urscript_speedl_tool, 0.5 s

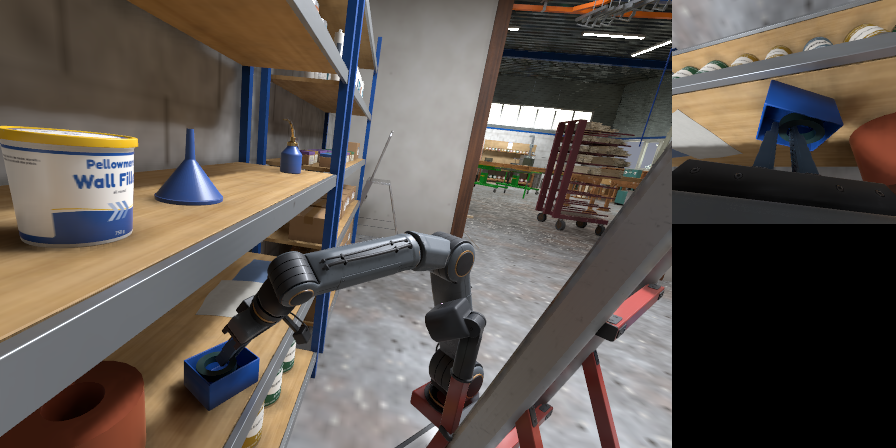R -183 475 612, -49 83 26, -48 -1 -88, 20. Camera 533, 3 25 97, 99 -11 0

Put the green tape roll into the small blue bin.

speedl(in_tool([0.031, 0.000, 0.050, 0.00, 0.11, 0.00]), a=5)
rq_move(186)
